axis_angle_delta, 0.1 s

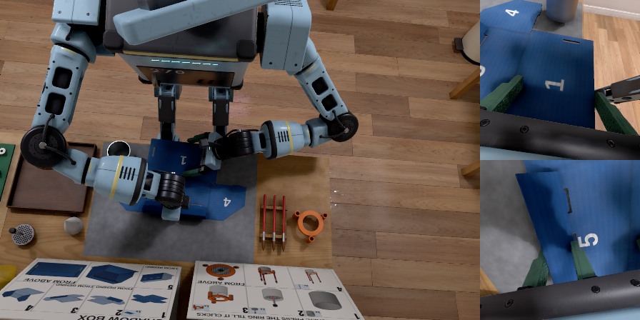R 437 -20 23, 2 0 -100, -100 7 -2, 34. L 258 7 14, -1 -77 -64, -99 7 -8, 110. Base. Camera 706 88 1212, -35 7 -94, -3 100 8

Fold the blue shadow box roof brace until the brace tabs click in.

right position: -0.5 0.0 -0.7; rotation: -0.28 -0.96 0.04 0.8; gripper: 2.4
left position: 0.2 0.0 -0.3; rotation: 0.57 0.70 0.43 0.7; gripper: 11.0
base: 0.0 0.0 0.0
